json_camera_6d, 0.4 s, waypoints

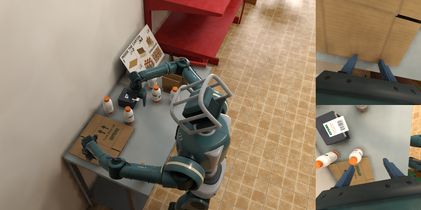R -124 -18 1740, 1 63 78, 92 30 -26, 83. L -377 333 1716, 1 63 78, 91 31 -26, 61. Base. Camera 2432, -1 -63 -78
{"right": {"position": [-0.124, -0.018, 1.740], "rotation": [0.397, -0.719, 0.571, 0.918, 0.303, -0.257], "gripper": 0.083}, "left": {"position": [-0.377, 0.333, 1.716], "rotation": [0.406, -0.714, 0.570, 0.914, 0.309, -0.264], "gripper": 0.061}, "base": [0.000, 0.000, 0.000]}

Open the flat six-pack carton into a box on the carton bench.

{"right": {"position": [-0.124, -0.018, 1.740], "rotation": [0.397, -0.719, 0.571, 0.918, 0.303, -0.257], "gripper": 0.083}, "left": {"position": [-0.378, 0.336, 1.718], "rotation": [0.406, -0.714, 0.570, 0.914, 0.309, -0.263], "gripper": 0.061}, "base": [0.000, 0.000, 0.000]}
